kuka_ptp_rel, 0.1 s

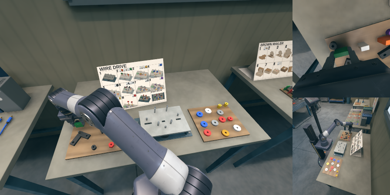R joints -48 64 43 0 73 47, 483 465 40, 0 0 -100, 1 -100 0, 43. Torso joints 500. Base. Head -10 46. Camera 21 142 677, 69 -12 -72, -17 -99 0

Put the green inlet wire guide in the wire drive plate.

PTP_REL {A1 -0.03, A2 -0.42, A3 -0.08, A4 0.00, A5 0.49, A6 0.03}
GRIP(33.2)
